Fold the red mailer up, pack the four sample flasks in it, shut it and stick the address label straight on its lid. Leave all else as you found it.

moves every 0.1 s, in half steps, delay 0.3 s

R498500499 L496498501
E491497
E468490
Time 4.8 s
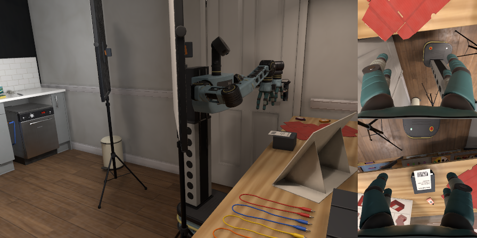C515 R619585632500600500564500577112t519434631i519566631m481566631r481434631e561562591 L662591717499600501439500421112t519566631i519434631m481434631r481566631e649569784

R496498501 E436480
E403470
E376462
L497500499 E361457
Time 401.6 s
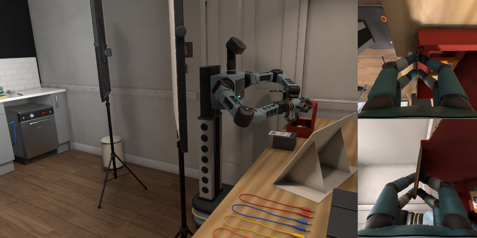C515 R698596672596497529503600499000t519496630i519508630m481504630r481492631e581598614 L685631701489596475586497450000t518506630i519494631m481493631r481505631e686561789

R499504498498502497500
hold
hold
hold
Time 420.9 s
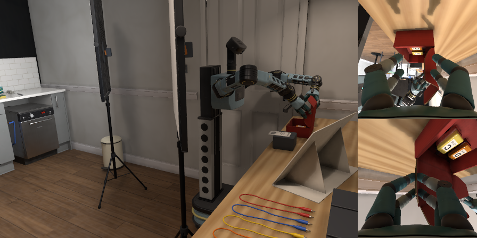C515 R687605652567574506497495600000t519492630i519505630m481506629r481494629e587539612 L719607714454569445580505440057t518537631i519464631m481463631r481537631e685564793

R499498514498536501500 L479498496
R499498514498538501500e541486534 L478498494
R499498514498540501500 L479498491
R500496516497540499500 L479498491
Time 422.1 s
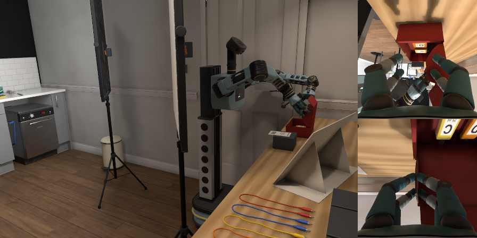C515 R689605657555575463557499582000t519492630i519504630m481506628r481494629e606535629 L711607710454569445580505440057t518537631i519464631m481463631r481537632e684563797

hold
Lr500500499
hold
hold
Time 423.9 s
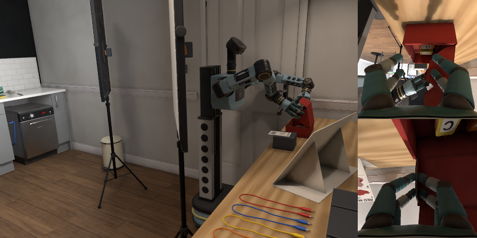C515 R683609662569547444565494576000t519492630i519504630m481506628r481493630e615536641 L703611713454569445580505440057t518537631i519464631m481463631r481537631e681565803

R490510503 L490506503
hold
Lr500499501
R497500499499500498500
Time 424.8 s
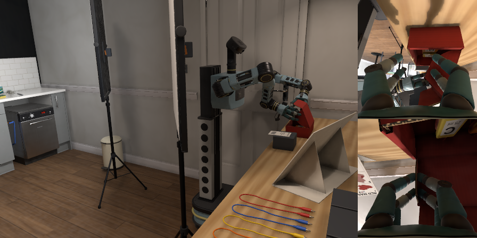C515 R681611663574533441564492576000t519492630i519504630m481506628r481493630e619539645 L701614714454569445580505440057t518537631i519464631m481463631r481537632e680564805

R490512503491500484500 L489510502
R490512506490500483500 L489512502
R490512506490500483500i501465472m501468476r501531478e516524532 L490512503
R490512506490500483500 L490512503
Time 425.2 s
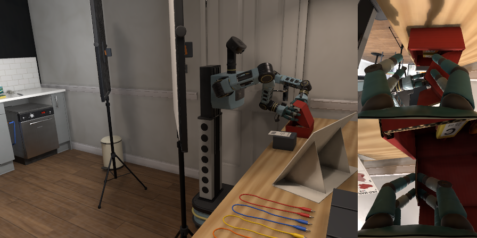C515 R680612664575529441564492577000t519492630i519504630m481506628r481493630e620540646 L700615714454569445580505440057t518537631i519464631m481463631r481537631e680565805

R491512505491500484500 L490512503
R490512503491500484500 L490510503r500500499
R490512503491500484500e513538515 L490512503
R490512503491500484500e513542511 L490512503
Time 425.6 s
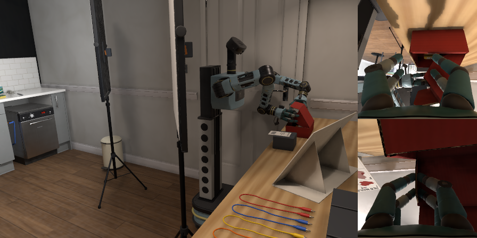C515 R679614665577517439563490577000t519492630i519504630m481506628r481493630e623545652 L699617715454569445580505440057t518537631i519464631m481463631r481537631e679566806

R490512503491500484500e512544505 L492512502
R491510501493500488500e509536504 L494508501
hold
Lr500500501
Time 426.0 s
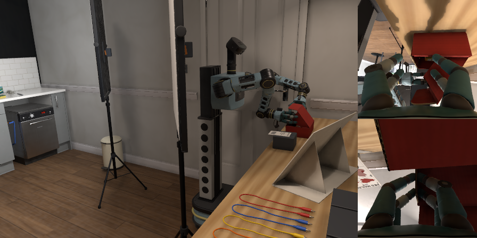C515 R678616665579507439562489578000t519492630i519504630m481506628r481493630e625551654 L698620716454569445580505440057t518537631i519464631m481463631r481537630e679567807

R497500499499500498500
Lr500500501
hold
L498498501
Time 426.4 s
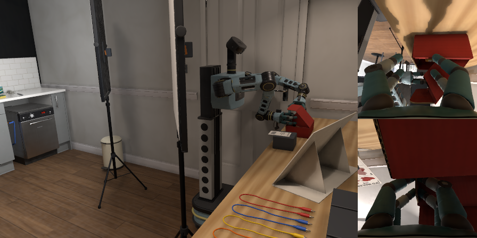C515 R677617665579504438562489578000t519492630i519504630m481506628r481493630e626554654 L698620716454569445580505440057t518537631i519464631m481463631r481537631e679566807

R497500499499498498500 L507494512
R497500499497496499500e498508489 L517488522502500499500
R496500498497496502500e497510483 L526480522504500495500
R495500499495494503500t499524485i501465472m501468475r501531477e496510481 L532474512509498492500
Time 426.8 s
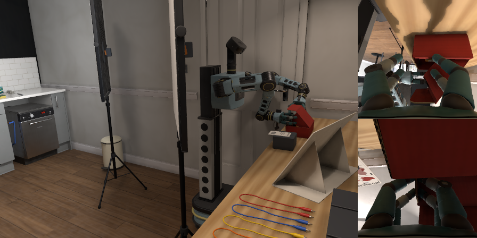C515 R677617665579504438562489578000t519492630i519504630m481506628r481493630e626554654 L698620716454569445580505440057t518537631i519464631m481463631r481537631e679566807

L542468497515498489500
R496500498496496500500 L553462481520498486500
L565458465521498484500
L571456455522498483500e534466418
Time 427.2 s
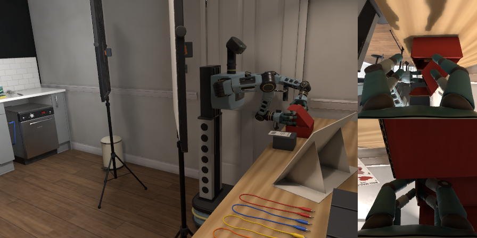C515 R677617665580504440560492580000t518492630i519504630m481506628r481493630e625555652 L703617719456572447580505440057t518537631i519464631m481463631r481537631e679566807

L566462450524496482500
R497498499 L559466450525496479500
L546474448526496478500
L534478443528496477500
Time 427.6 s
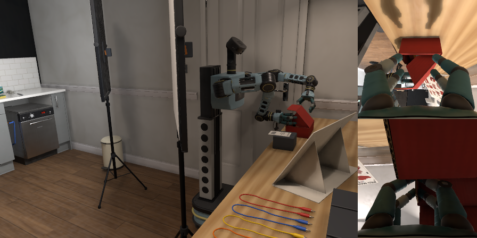C515 R677617665581503441559493581000t518492630i519504630m481506628r481493630e625555651 L714611714463581455581505442057t518537631i519464631m481463631r481537631e683562798

L523484436530496476500
L512488429530496476500
L503490425527496475500
L493490423527498475500
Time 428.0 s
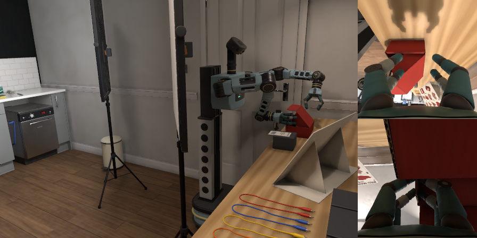C515 R677617665581504441559493581000t518492630i519504630m481506628r481493630e625555651 L722607705474591468583504444057t518537631i519464631m481463631r481537631e687556783

L484494424525498479500
L475496424523498480500
L464504422519498485500
L456510419514498488500
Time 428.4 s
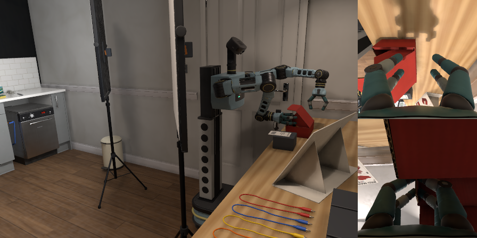C515 R677617665581504441559493581000t518492630i519504630m481506628r481493630e625555651 L723606693487598483584502446057t518537631i519464631m481463631r481537631e687552767

L453516419510498490500
L454520425508498491500
L461522440508498493500
L467522459506500494500
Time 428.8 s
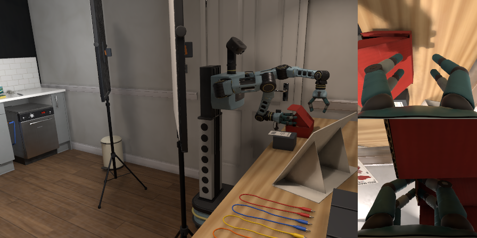C515 R677617665581503441559493581000t518492630i519504630m481506628r481493630e625555651 L718607680495600494585501447057t518537631i519464631m481463631r481537631e684550752

L472524484504500495500
L473524502
L479516508
hold
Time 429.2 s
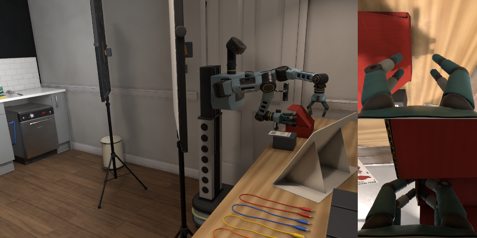C515 R677617665581504441559493581000t518492630i519504630m481506628r481493630e625555651 L712611670499600499585500447057t518537631i519464631m481463631r481537631e680552741

L495502503
hold
hold
hold
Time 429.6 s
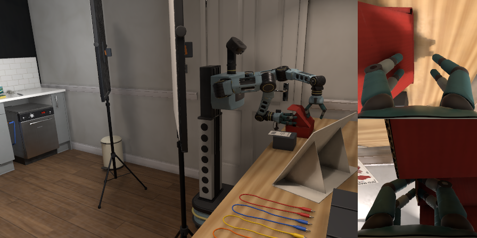C515 R677617665581503441559493581000t518492630i519504630m481506628r481493630e625555651 L709613671500600499585499447057t518537631i519464631m481463631r481537631e681552743

hold
hold
R498500501
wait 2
Rt500517491i500474483m500476485r500524486 L496500500
R497500502500498500500t500505498i500492496m500492497r500507497 L496502500
R486498508501498502500t500499500i500501500m500501500r500499500 L494504501500502500500
R472498516503498505500t500497500i500503500m500503500r500497500 L494504501
R462496522507500508500t500495500i500506500m500505500r500495500 L494504501500502500500
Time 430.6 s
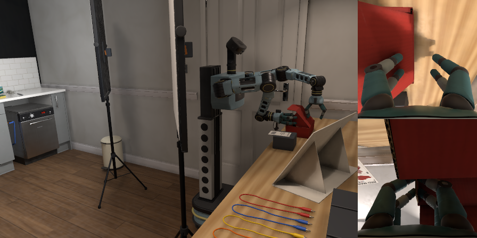C515 R677617665581503441559493581000t518491630i519505630m481506629r481493630e625555651 L709614671500600499585500447057t518537631i519464631m481463631r481537631e681552743

R458496524508500509500t500491500i500514500m500511501r500489500 L494502501
R461496525510500513500t501490500 L494502501
R466494524509500516500t501495501i500509501r500493501 Li500498500
R470492524511498519500m500503501
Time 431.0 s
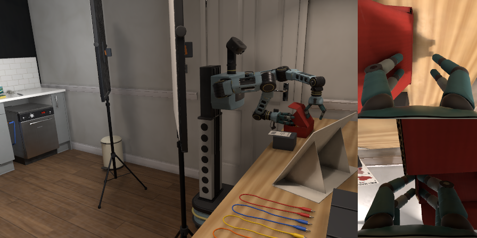C515 R673617668581508442558493581005t518487630i519509630m481510629r481489630e625554651 L709615671500600499585500447056t518537631i519464631m481463631r481537631e681552743

R474492522512498521500e491478484 L497502502i500497500
R478492522513498523500
R480492521514498524500 Li500496500
R482490522514498524500 L497500502
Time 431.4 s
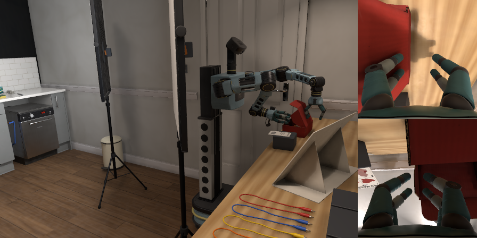C515 R667616672580519444558494581023t519480631i519519631m481519631r481481631e624553649 L708615671499600499584500446056t518537631i519465631m481463631r481537631e681552743

R482490522517498525500 Li500496500
R482490522517498525500
R482490522517498525500 L497500502
R483490523515498526500
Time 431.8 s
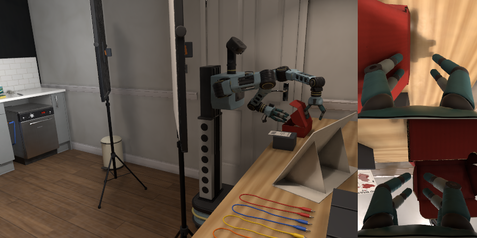C515 R664616675577535447558495581023t519480631i519520631m481519631r481480631e622549646 L708615671499600499584500446057t518537631i519464631m481463631r481537631e681552743

R486488524516498528500 Li500496501
R488488528516498528500 L497500502
R491486528518498527500
R495484528517498525500
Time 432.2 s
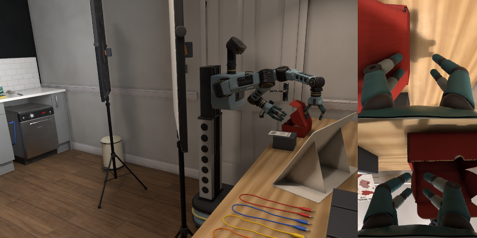C515 R661615679571551451558496581023t519480631i519520631m481519631r481480631e619548641 L708615671500600499584500446057t518537631i519463631m481463631r481537631e681552743

R498480529517498525500e489492485 Li500498500
R503474529514498524500
R509466532513498523500
R516454539512498521500
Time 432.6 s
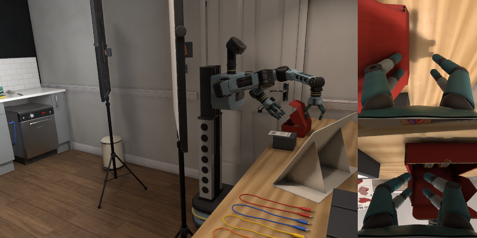C515 R660612685561567459558498582023t519480631i519520631m481519631r481480631e617547637 L708615671499600499584500446059t518537631i519462632m481463631r481537631e681552743

R523446544513498518500 Li500499500
R526452545511498515500
R529464539510498513500
R535482524
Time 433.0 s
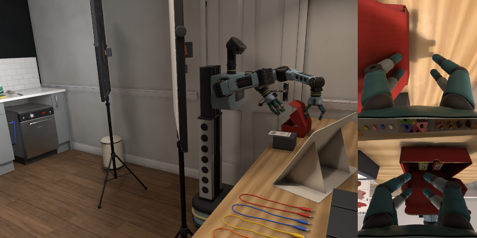C515 R662607690553577464557499582023t519480631i519520631m481519631r481480631e617545637 L708615671500600499584500446059t518537631i519462631m481463631r481537631e681552743

R542494513 Li500499500
R546504504 Li500499499
R544508500
R531508498 Li500500499
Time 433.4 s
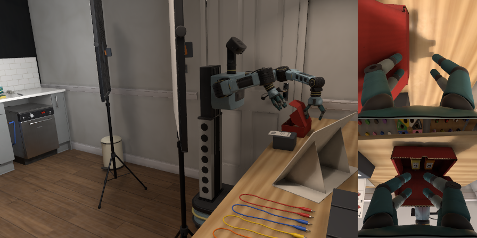C515 R667602696547582468557499582023t519480631i519520631m481519631r481480631e618545640 L708615671500600499584500446058t518537631i519462631m481463631r481537631e681552743

hold
hold
hold
R497498499 Li500499501
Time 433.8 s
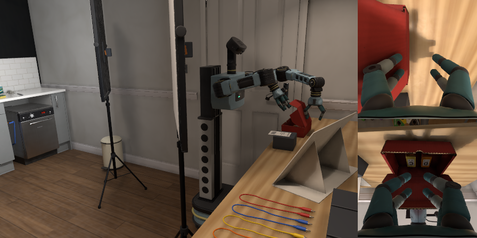C515 R674603695547582468557499582023t519480631i519520631m481519631r481480631e620546642 L708615671500600499584500446058t518537631i519463630m481463631r481537631e681552743

hold
Li500498501
hold
Rt500498500i500502500m500502500r500498500
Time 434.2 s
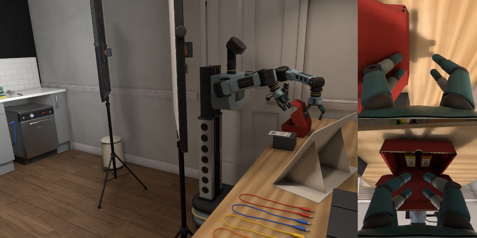C515 R675603695548582469557499582023t519480631i519520631m481519631r481480631e620546642 L708615671500600499584500446057t518537631i519464631m481463631r481537631e681552743

R492500493497498499500t500494500i500506500m500506500r500494500
R486500483496494498500
R477502472493488495500i500504500
R473504465492486493500e476488463
R470504460490484494500 Li500497500
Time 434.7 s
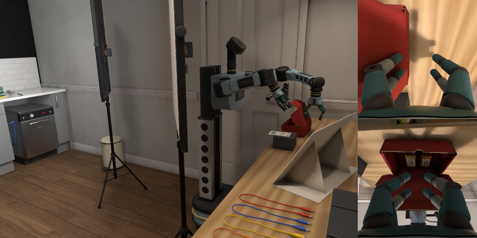C515 R675603695548582468556499583027t519478631i519522631m481521631r481478631e620546642 L708615671499600499584500446057t518537631i519464631m481463631r481537631e681552743

R468502456489484493500
R468500456489482493500
R469500454488480491500
R470500453486478492500
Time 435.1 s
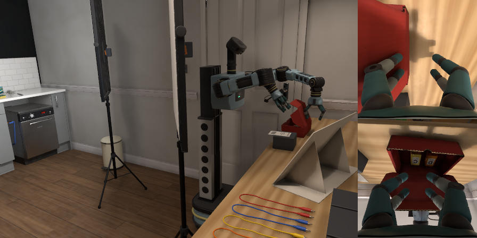C515 R671604690553579469550501587035t519474631i519525631m481525631r481474631e616545636 L708615671499600499584500446057t518537631i519463631m481463631r481537631e681552743

R473500453485478490500
R475500452485478490500
R478498450485478490500
R484498449485476490500
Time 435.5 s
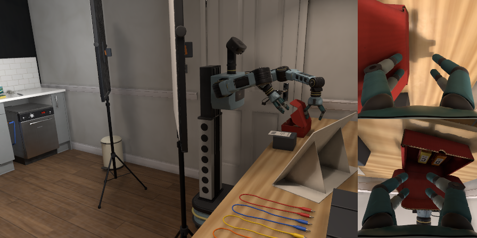C515 R665604681562573471538505592035t519474631i519525631m481525631r481474631e608543626 L708615671500600499584500446058t518537631i519463631m481463631r481537631e681552743

R489498449485476490500
R494498453485476490500
R501498458485478490500e445498465
R510502464486480487500 Le498496497
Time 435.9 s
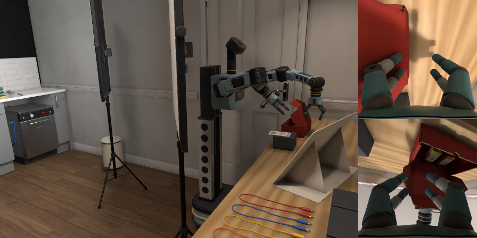C515 R663603674569567473527510596035t519474631i519525631m481525631r481474631e601542620 L708615671500600499584500446058t518537631i519463631m481463631r481537631e681552743

R519508473489484485500
R527518480493488481500
R532530484495492480500
R532532488496494477500
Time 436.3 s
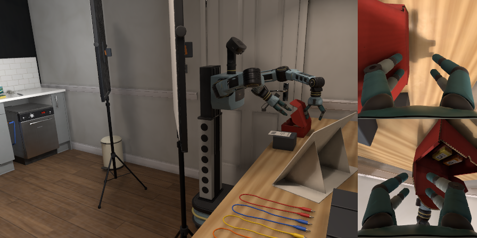C515 R663603667576561478515517597035t519474631i519525631m481525631r481474631e591542613 L708615671500600499584500446058t518537631i519463631m481463631r481537631e681552743

R529528490497496479500
R524520493498496480500
R520514495499496482500 L498498504i500499500
R512508497499498487500
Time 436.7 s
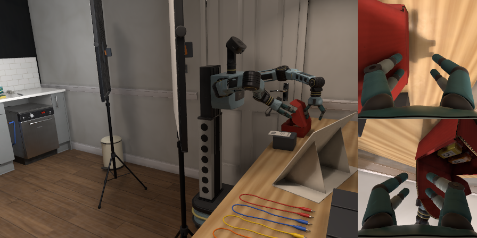C515 R669608663585550480511520597035t519474631i519525631m481525631r481474631e592549611 L708615671500600499584500446058t518537631i519462631m481463631r481537631e681552743

hold
R501500502
hold
hold
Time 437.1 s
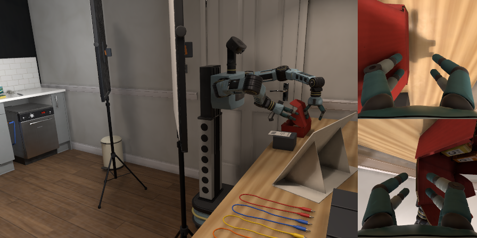C515 R672610662589542481511519597035t519474631i519525631m481525631r481474631e592552611 L708615671500600499584500446058t518537631i519462631m481463631r481537631e681552743

Rt500506500i500495500m500495500r500506500
hold
Rt500506500i500495500m500495500
Rt500506500i500495500m500495500r500506500
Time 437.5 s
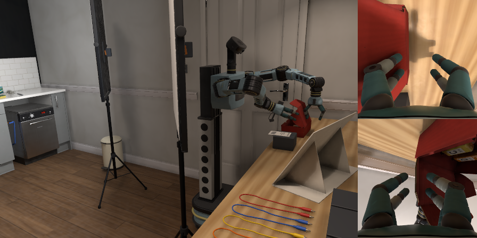C515 R672610662589541481511519597033t519475631i519525631m481525631r481475631e593553611 L708615671500600499584500446058t518537631i519463631m481463631r481537631e681551743

Rt500506500i500495500m500495500r500506500
Rt500506500i500495500m500495500r500506500
Rt500506500i500495500m500495500r500506500 Li500500501
Rt500506500i500495500m500495500r500506500
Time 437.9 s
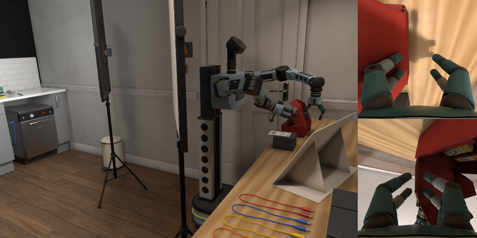C515 R672610662589541481511519597020t519483631i519519631m481519631r481481631e593553611 L708615671500600499584500446058t518537631i519463631m481463631r481537631e681551743

Rt500506500i500495500m500495500r500506500
Rt500506500i500495500m500495500r500506500 Li500499500
Rt500505500i500495500m500495500r500506500
Rt500500499i500495500m500495500r500505500 Li500499499
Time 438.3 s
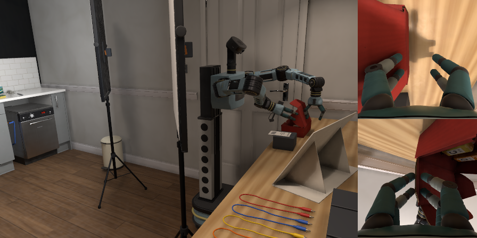C515 R672610662589541481511519597006t519491632i519513631m481513631r481489631e593553611 L708615671500600499584500446057t518537631i519463632m481463631r481537631e681551743

Rt500503499i500497499m500497499r500503499
Rt500514493i500482491m500482491r500518490
Rt500524486i500470479m500469479r500531478
Rt500527481i500463471m500463471r500536470
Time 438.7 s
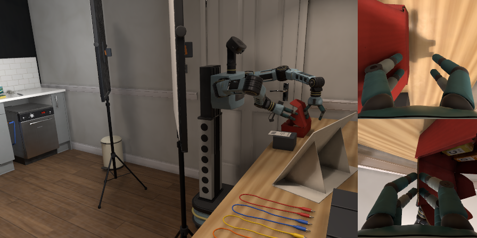C515 R672610662589541481511519597001t519493632i519510632m481510632r481493632e593553611 L708615671500600499584500446057t518537631i519463631m481463631r481537631e681551743

Rt500526482r500535471
Ri500464472m500464472r500535472 Li500501500
Rt500525483
R499500503502504499500
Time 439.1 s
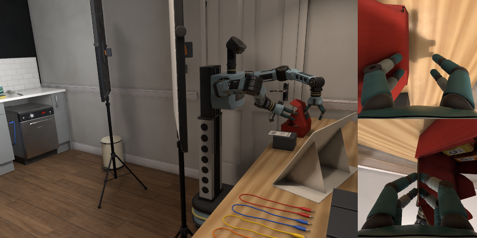C515 R673610662589541481511519597000t519496630i519508631m481508630r481496630e593553611 L708615671500600499584500446058t518537631i519463631m481463631r481537631e681552743

R499500505503510498500
R498500508504516495500
R499502510506520494500
R500502512508524493500
R501502513509526492500
R502502515511528491500
